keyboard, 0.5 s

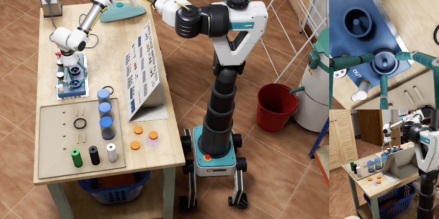R -427 1496 1357, 0 100 1, 61 0 -80, 45, tips 0 -27 199, 27 15 199, -26 14 199. Base. Camera 2414, 1 78 62, 100 -1 0

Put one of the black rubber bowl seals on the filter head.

> f4 x15
